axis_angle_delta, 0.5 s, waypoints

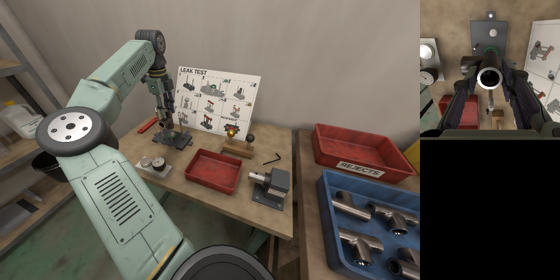R 744 308 162, 1 0 -100, 98 -18 1, 38. Base. Head 11 41. Camera 239 17 484, 74 15 -66, 20 -98 0

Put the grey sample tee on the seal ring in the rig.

position: 0.2 -0.1 -0.8; rotation: -0.19 0.87 -0.46 1.1; gripper: 0.0
